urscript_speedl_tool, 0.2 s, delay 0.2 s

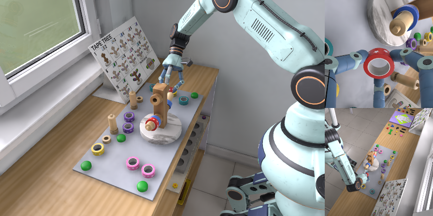R 21 604 877, -22 72 -66, -93 -36 -8, 37, tips 0 -26 145, 23 13 145, -23 14 145. Base. Camera 708, 0 63 78, 100 1 0

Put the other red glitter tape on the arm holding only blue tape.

speedl(in_tool([0.057, -0.017, 0.003, -0.41, 0.58, 0.15]), a=5)
rq_move(215)
set_thumb([0.000, 0.000, 0.000])
set_index([0.000, 0.000, 0.000])
set_middle([0.000, 0.000, 0.000])
set_base([0.000, 0.000, 0.00])
